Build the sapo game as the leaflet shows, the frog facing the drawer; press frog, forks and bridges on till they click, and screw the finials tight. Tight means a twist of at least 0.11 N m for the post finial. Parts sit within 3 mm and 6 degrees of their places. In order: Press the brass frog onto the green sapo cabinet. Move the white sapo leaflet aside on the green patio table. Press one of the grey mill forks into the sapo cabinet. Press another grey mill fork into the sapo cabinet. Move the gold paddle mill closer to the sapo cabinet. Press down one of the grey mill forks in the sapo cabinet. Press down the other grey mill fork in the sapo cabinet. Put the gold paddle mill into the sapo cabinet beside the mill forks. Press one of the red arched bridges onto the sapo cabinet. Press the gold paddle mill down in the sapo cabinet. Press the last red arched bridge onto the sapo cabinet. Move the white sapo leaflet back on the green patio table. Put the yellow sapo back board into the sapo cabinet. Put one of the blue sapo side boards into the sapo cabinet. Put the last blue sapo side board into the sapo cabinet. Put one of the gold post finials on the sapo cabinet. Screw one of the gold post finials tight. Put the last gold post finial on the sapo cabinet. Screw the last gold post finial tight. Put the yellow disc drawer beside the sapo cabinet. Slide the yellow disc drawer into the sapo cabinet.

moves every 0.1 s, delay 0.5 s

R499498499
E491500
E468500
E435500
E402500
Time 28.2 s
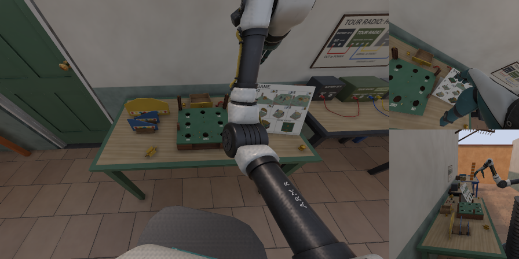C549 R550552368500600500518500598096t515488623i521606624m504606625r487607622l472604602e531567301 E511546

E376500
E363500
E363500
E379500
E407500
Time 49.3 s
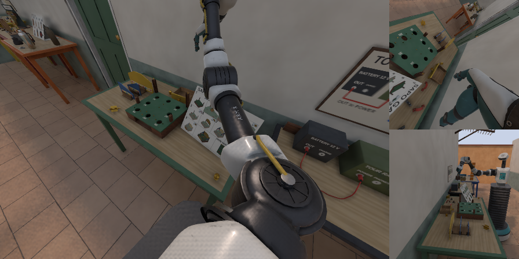C548 R517548429526594520421509561096t515488623i524606624m507607626r490540566l479539559e523546342 E454546

B522500506
B530501508
B538501510
B542502511
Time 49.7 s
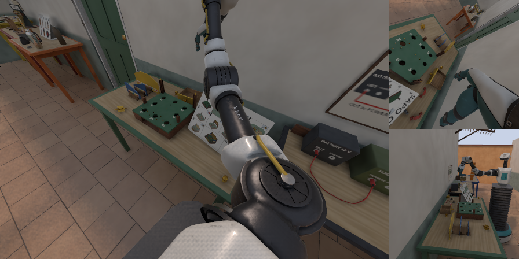C548 R517548429526594520421509561096t515488623i524606624m507607626r490540566l479539559e521546344 E454546

B543502512
B542501512
B541501511
B536501510
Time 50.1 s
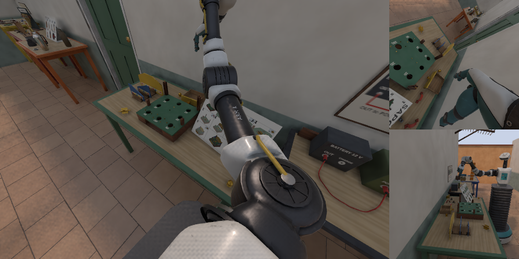C548 R516548429526594520421509561096t515488623i524606624m507607626r490540566l479539559e519546344 E454546

B530501508
B522500506
B513500504
B506500502
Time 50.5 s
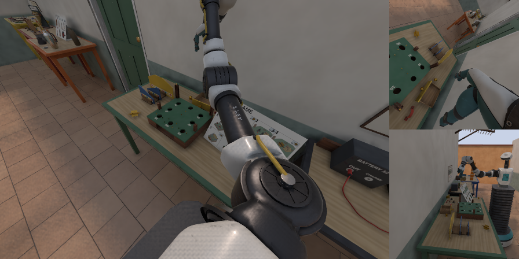C548 R517548429526594520421509561096t515488623i524606624m507607626r490540566l479539559e520546343 E454546

B507498502
B514494503
B523491506
B531489508
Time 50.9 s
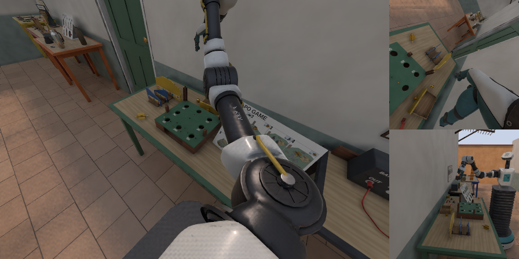C548 R517548428526594520421509561096t515488623i524606624m507607626r490540566l479539559e521546342 E454546

B538487510
B542486510
B543485511
B542485511
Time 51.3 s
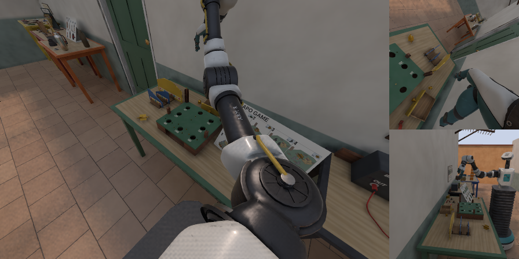C548 R516548429526594521421508561096t515488623i524606624m507607626r490540566l479539559e518546345 E454546

B541486511
B536488509
B530490507
B523492506
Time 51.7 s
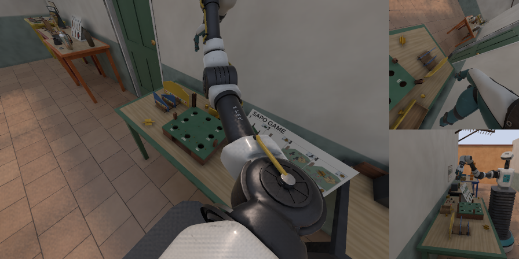C548 R516549429526594520421509561096t515488623i524606624m507607626r490540566l479539559e520546343 E454546

B514495504
B506498502
B506499501
B513499503
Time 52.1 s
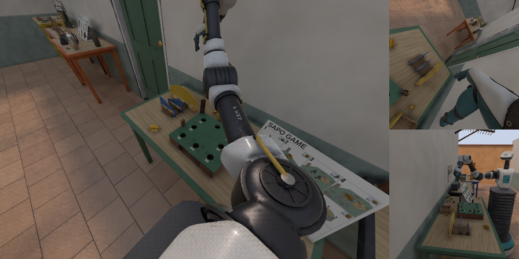C548 R517549428526594520421509561096t515488623i524606624m507607626r490540566l479539559e520546342 E454546

B523499506
B532498509
B538497510
B541497511
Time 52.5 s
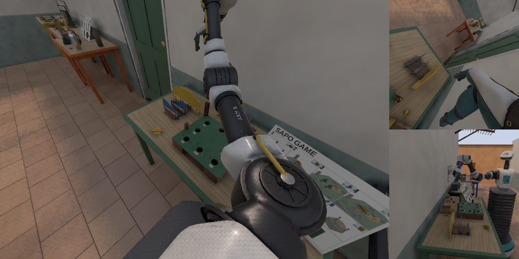C548 R517548428526594520421509561096t515488623i524606624m507607626r490540566l479539559e520547343 E454546

B543497511
B543497511
B540497511
B537498510
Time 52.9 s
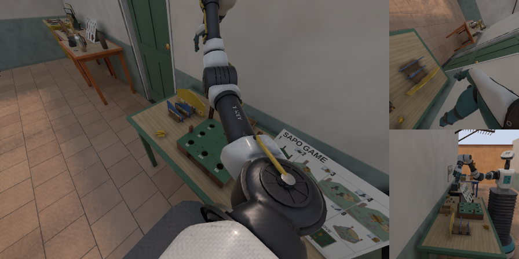C548 R516549429526594520421509561096t515488623i524606624m507607626r490540566l479539559e519546344 E454546

B531498508
B523498506
B513499504
hold
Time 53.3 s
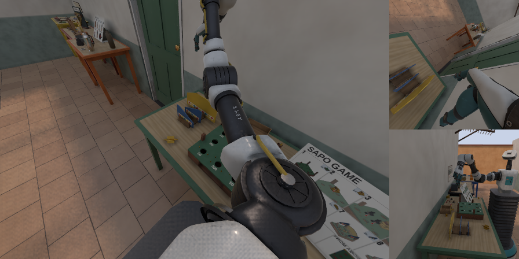C548 R516549429526594520421509561096t515488623i524606624m507607626r490540566l479539559e520546343 E454546

hold
hold
hold
hold
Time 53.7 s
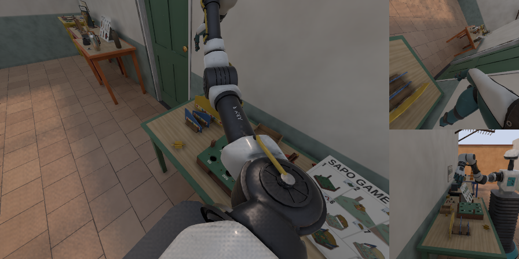C548 R517549428526594520421509561096t515488623i524606624m507607626r490540566l479539559e521546342 E454546

hold
hold
hold
hold
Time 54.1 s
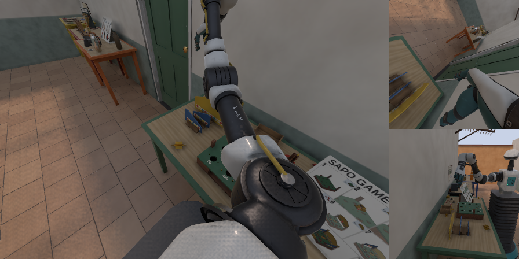C548 R517548429526594520421509561096t515488623i524606624m507607626r490540566l479539559e519546344 E454546

hold
R513498495499505500500
R527498492498510500500
R541498489498515501500
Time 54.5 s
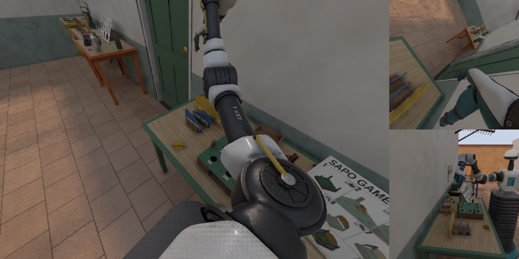C548 R516548429526594520421509561096t515488623i524606624m507607626r490540566l479539559e520546343 E454546

R547498488497517501500
R551497488497518501500
R551497487497519501500
R551498487496519500500
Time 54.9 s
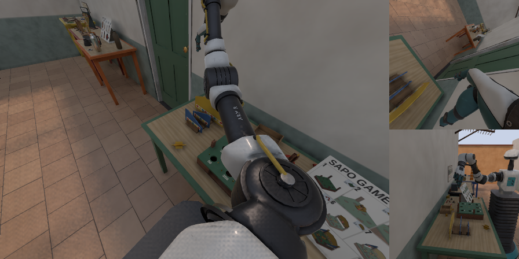C548 R522548427528595517425510566096t515488623i524606624m507607626r490540566l479539559e523547343 E454546

R551498488496519500500
R550498488497519501500
R551498487497519501500
R550498486497518500500
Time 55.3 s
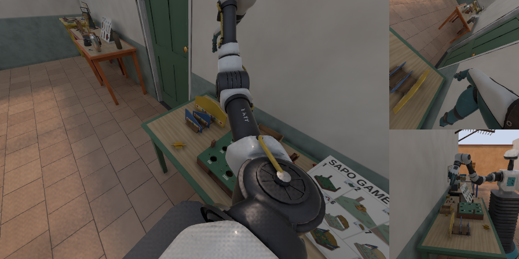C548 R539548424529595508441511580096t515488623i524606624m507607626r490540566l479539559e530550344 E454546

R547498486497517500500
R539498487497515500500
R530498489498512500500
R515498493499506500500
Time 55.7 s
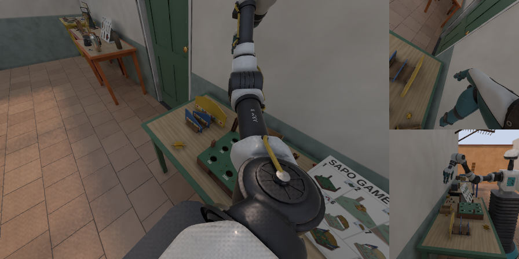C548 R563548418527596493468516593096t515488623i524606624m507607626r490540566l479539559e543548342 E454546

R505498496
hold
hold
hold
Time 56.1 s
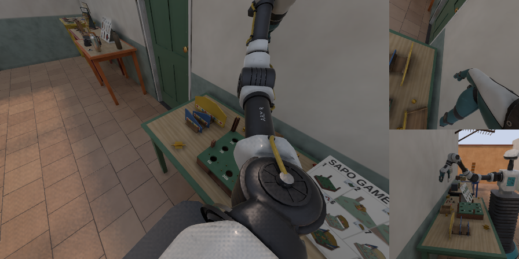C548 R579548413524596484488519597096t515488623i524606624m507607626r490540566l479539559e548545341 E454546

hold
R489500502501502498500
R478502507503504496500
R468504512504505495500
